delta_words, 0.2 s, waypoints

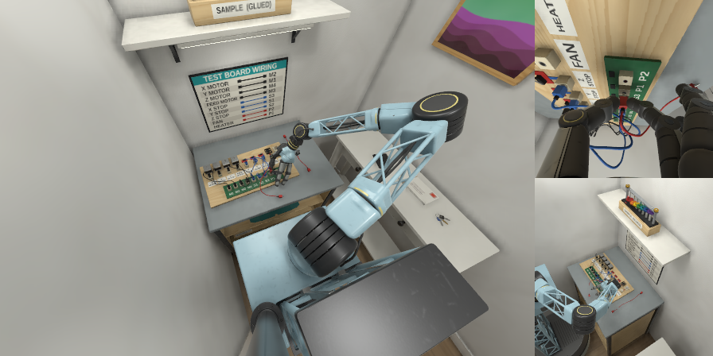R 32 830 588, -52 83 -21, 41 3 -91, 10, tips 0 -19 176, 30 94 177, 0 14 178, -30 106 172. Base. Camera 901, 0 84 54, 100 0 0

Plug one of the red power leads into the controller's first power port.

R down 3 near 1 close 10t500507498i500500500m500487495r500502499 B500500500
